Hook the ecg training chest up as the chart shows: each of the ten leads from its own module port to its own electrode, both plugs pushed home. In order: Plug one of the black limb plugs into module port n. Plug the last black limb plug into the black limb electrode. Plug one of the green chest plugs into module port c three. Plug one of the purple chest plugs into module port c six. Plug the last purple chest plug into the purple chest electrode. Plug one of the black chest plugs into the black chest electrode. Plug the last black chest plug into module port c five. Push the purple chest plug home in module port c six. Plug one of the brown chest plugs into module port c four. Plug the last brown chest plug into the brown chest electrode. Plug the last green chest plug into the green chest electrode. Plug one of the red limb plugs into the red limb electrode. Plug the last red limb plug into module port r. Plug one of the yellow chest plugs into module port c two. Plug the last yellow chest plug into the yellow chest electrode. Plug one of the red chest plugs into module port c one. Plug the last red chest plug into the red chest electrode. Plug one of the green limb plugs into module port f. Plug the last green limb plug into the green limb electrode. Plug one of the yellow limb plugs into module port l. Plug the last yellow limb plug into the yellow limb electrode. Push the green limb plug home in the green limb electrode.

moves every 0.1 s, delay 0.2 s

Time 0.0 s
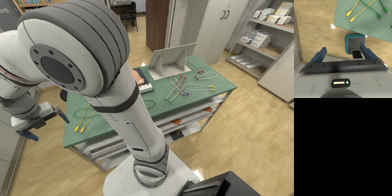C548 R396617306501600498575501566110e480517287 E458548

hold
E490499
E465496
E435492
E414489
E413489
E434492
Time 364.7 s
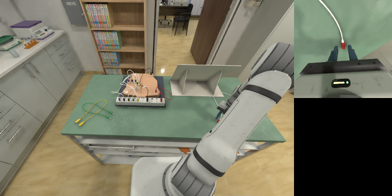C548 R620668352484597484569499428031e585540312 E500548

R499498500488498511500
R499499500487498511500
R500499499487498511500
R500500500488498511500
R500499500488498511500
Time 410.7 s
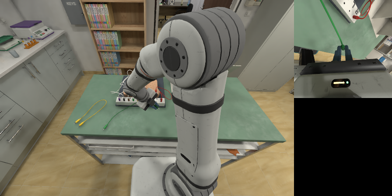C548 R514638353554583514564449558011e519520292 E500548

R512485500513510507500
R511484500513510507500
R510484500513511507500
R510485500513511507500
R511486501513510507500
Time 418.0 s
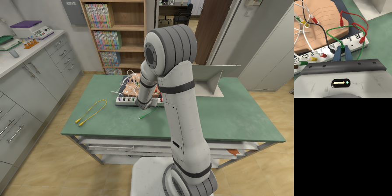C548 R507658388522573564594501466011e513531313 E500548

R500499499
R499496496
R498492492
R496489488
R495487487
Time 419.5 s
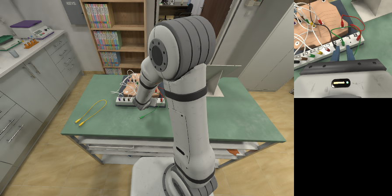C548 R505647381522573565594501466020e515524302 E500548

R495488493491514497500
R495497494490514498500
R496502495489515498500
R496502495488515499500
R495502495488514500500
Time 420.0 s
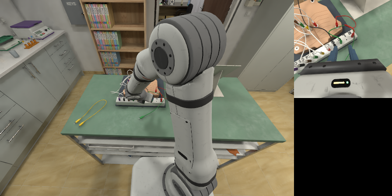C548 R503641378537579548584493447034e516522297 E500548

R496501495488513501500
R496502495488513501500
R495501495488513502500
R496501495488512504500
R496501495488512505500
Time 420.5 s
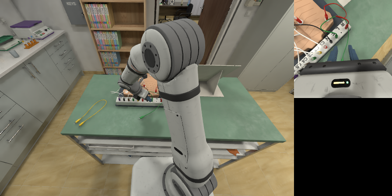C548 R501642375545587518569479431034e512526304 E500548

R496501495487512506500
R495501495487511507500
R496501495488511508500
R496501495489511508500
R496502494490511509500
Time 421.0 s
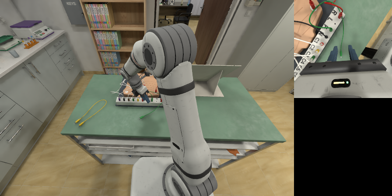C548 R499643373536593488556469423034e512530311 E500548

R496502494490510510500
R497501494491510512500
R497501494491510512500
R497501495492510513500
R497501495493510513500
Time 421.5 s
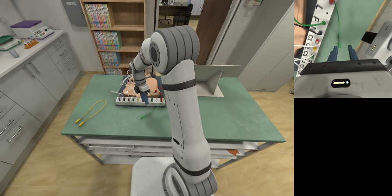C548 R497644370516593468548464420034e516532317 E500548

R497500495494510514500
R496500495495510514500
R496500496496510514500
R495501495497510515500
R496501495499510515500
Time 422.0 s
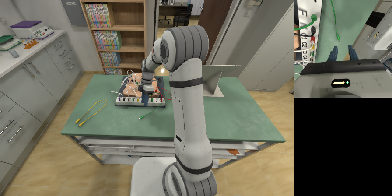C548 R495644367483588456540465415034e522532320 E500548

R496501496500510515500
R497501496501510515500
R497501495501510514500
R497500495502510514500
R497500496503510514500
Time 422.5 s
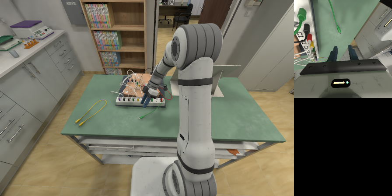C548 R493645365452579461532475409034e529531320 E500548

R497500496504511514500
R497501495505511513500
R497502495506511513500
R497505496507511512500
R496516497506510510500
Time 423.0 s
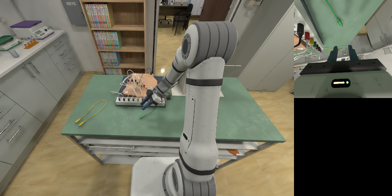C548 R491645363427565478519488402034e535530318 E500548

R496529497505509508500
R498536498503505505500
R500535498
R500527499
R500519500
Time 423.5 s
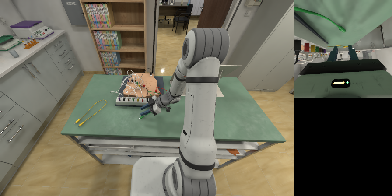C548 R490657361417555495505499400034e538535325 E500548

R500511500
hold
R500500500
hold
R500500500
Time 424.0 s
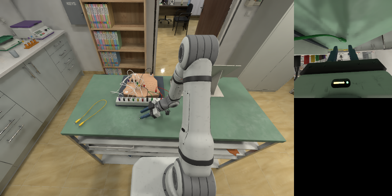C548 R490664361417555495505499400034e538542333 E500548

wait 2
R500503500
R500506500
R500509500
R501510499
R501510500
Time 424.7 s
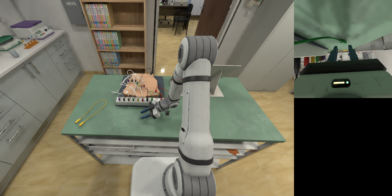C548 R490666361417555495505499400034e538543334 E500548

R501508500
R500506500
R500504500
hold
hold
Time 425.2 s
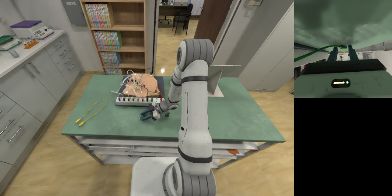C548 R490671361417555495505499400034e539546338 E500548

hold
R500501500500500499466
hold
hold
hold
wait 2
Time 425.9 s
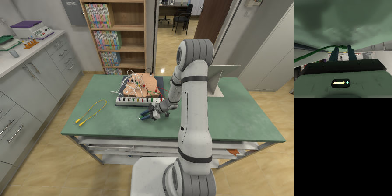C548 R490671361417555495505499400024e538546338 E500548

hold
hold
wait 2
R504492500
R509481501
R514467501
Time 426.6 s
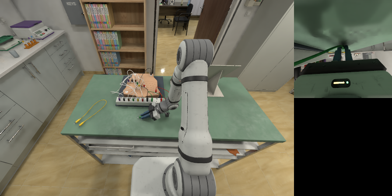C548 R490671361417555495505499400011e539546338 E500548

R519459501501499500500
R522455502503497500500
R522457503506496499500
R518466505510494498500
R512477507513492498500
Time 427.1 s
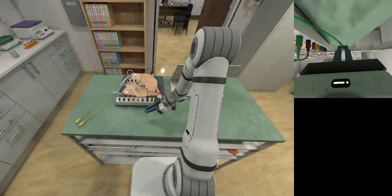C548 R500651362417556495508503400011e543534324 E500548

R509484508515491497500
R509488508515490497500
R510488508515490497500
R510488509515491497500
R510488509515491496500
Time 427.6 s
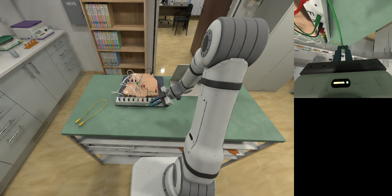C548 R506639366421561497524527407011e545526312 E500548

R509488509515491496500
R509488509514490495500
R509488510514490495500
R510488510515490496500
R510488509514491496500
